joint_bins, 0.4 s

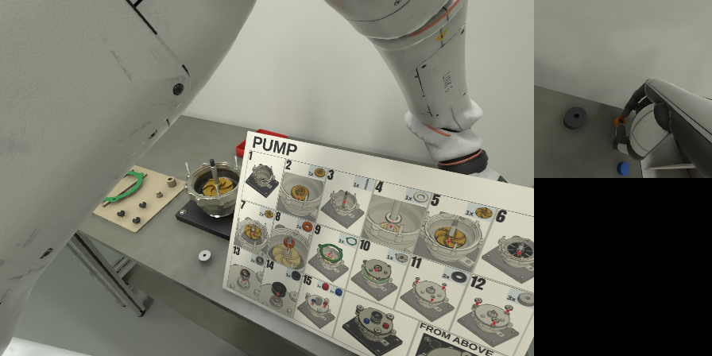R joints 40 51 78 -68 70 97, 479 -547 888, -4 -5 -100, -60 -80 6, 7, tips 24 45 155, 25 84 157, 9 64 89, -15 61 80, -31 59 72. Torso joints 586. Camera 136 -216 1321, 76 17 -63, 18 -98 -5

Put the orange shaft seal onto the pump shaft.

127 126 128 128 130 126 0 128 128 128 128 128 128 128 128 128 128 128 128 128 128 128 128
